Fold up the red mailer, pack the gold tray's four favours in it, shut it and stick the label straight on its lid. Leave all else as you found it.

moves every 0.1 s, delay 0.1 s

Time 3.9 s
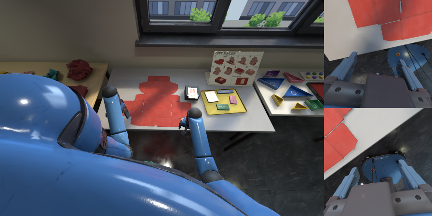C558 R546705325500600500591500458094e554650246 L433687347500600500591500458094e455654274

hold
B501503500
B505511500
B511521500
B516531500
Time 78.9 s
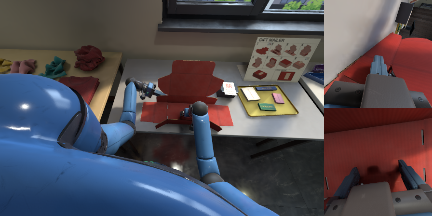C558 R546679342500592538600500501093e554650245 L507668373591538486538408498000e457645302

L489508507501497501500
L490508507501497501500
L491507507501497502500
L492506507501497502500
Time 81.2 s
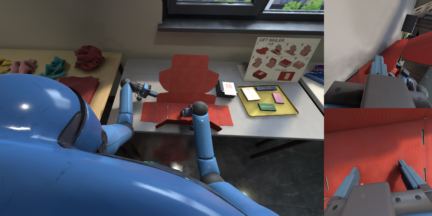C558 R546679342500592538600500501093e554650245 L498672375588547496547412497000e455647298

L503495489501498504500
L504495489502498505500
L505495489502497506500
L507495490502496506500
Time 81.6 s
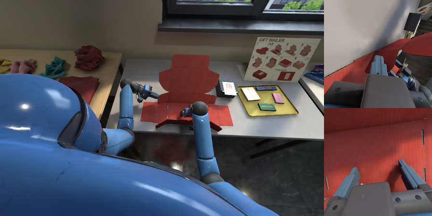C558 R546679342500592538600500501093e554650245 L499670370585552499552415497000e456650293

L509495491502497505500
L511496491502497505500
L512498492503497505500
L514499492503497505500
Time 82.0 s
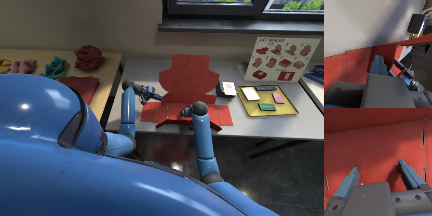C558 R546679342500592538600500501093e554650245 L503667366580560506560420497000e459652285

L514500492502497504500
L514500493503497504500
L514500495503496503500
L514501498503496503500
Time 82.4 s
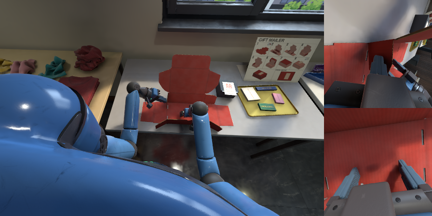C558 R546679342500592538600500501093e554650245 L510666361574565514566425496000e461654277

L515501501504496504500
L516503502504496504500
L516504502504496503500
L515504503504496503500
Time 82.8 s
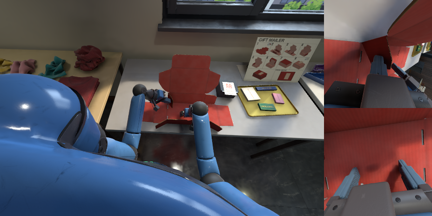C558 R546679342500592538600500501093e554650245 L516667361569568523571429497000e462654274

L514504504504497503500
L512504506503497502500
L511504509502498501500
L511504511502498501500
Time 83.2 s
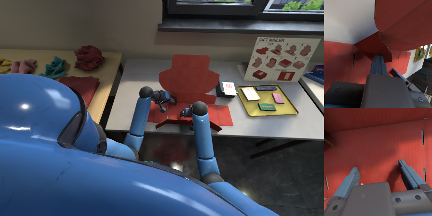C558 R546679342500592538600500501093e554650245 L521668362566570530573432496000e463654273

L509504510
L505503507501500501500
hold
hold
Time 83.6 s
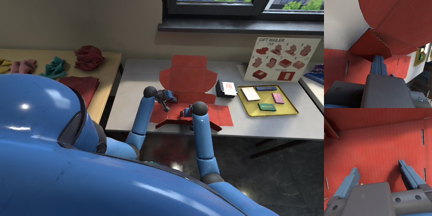C558 R546679342500592538600500501093e554650245 L525669365564570532575434496000e464654275

hold
hold
hold
hold
L496500497498501499500
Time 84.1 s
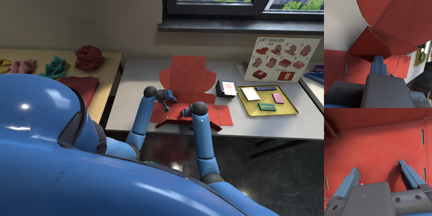C558 R546679342500592538600500501093e554650245 L525669366564570532575434496000e464654275

L491498493497501498500
L488498493497502498500
L487498495497503498500
L486498498497503499500
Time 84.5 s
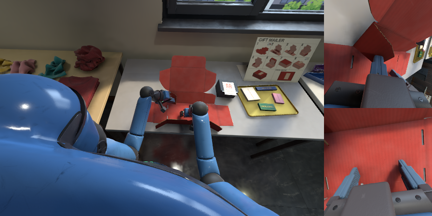C558 R546679343500592538600500501093e554650245 L520667362567569528572431496000e462654274

L484498501496503499500
L483497502496502499500
L482497503497502499500
L483498504499502500500
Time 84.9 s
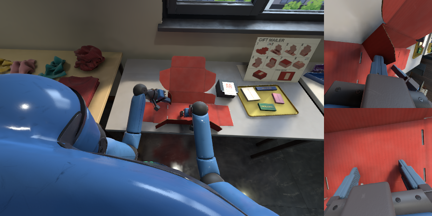C558 R546679342500592538600500501093e554650245 L512665362569569522571430497000e461654276

L484499506500501502500
L486498508500500503500
L487498510500500504500
L488500511500500505500
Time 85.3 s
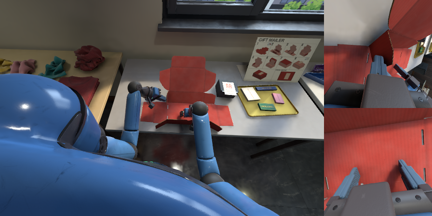C558 R546679342500592538600500501093e554650245 L506664365567571522574432496000e461653279

L489501510500500505500
L494501506
hold
L500501502
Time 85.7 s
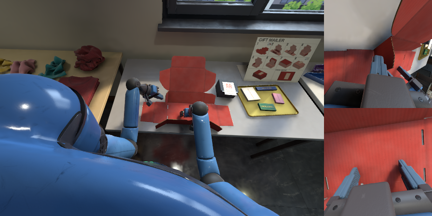C558 R546679342500592538600500501093e554650245 L503664367564574522576436495000e461653281

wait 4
R499513501e500495496 L501502502e500495498
Re500492495 Le500491496
Re500490495 Le500490495
Re500490495 Le500489495
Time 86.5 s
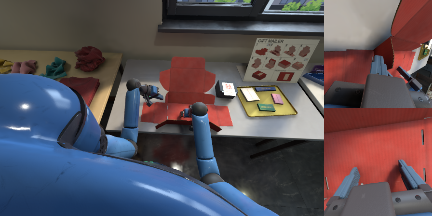C558 R546681343500592538600500501093e554650245 L503666367564574522576436496000e461653281

Re500488494 Le500487495
Re500486494 Le500486495
Re500485495 Le500484494
Re500483495 Le500483494
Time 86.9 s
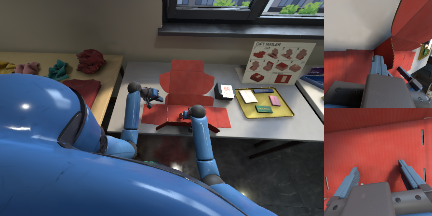C558 R546687343500592538600500501093e554651243 L503672367564574522576436495000e460653279

Re500482495 L500502502e500481495
Re500481496 Le500481495
Re500481497 Le500481496
Re500481498 Le500481496
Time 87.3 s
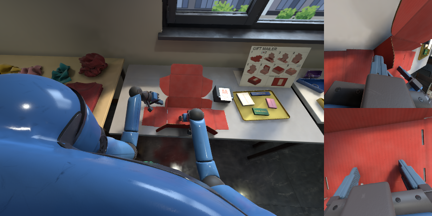C558 R546697343500592538600500501093e554650242 L503682367564574522576436495000e460653277

Re500481498 Le500481497
Re500481499 Le500481498
Re500480500 Le500481498
Re500480500 Le500480499
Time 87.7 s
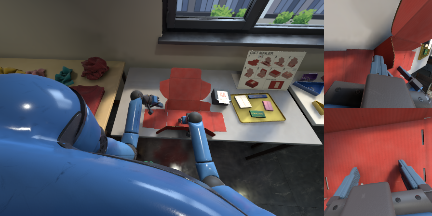C558 R546706343500593538600500501093e554650242 L503691367564574522576436495000e460653276

Re500480501 Le500480499
Re500480502 Le500480500
Re500479503 Le500480500
Re499479504 Le500480501
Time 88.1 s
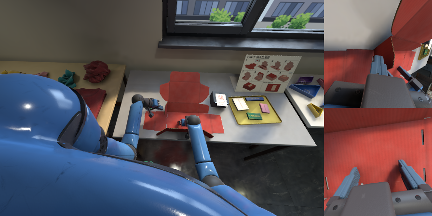C558 R546713343499592538600500501093e554651243 L503699367564574522576436495000e460654276

Re499479505 Le500480501
Re499482505 L500501503e500483502
R500512500e499486504 Le500487501
Re499490504 Le500491501
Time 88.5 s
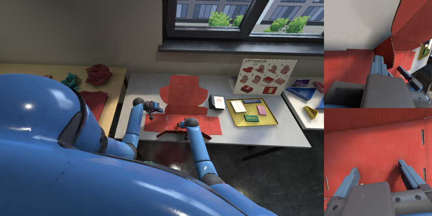C558 R546722343499592538600500501093e554651244 L503707367564574522576436495000e460654276

L500501502
Re499494504 Le500495500
hold
hold
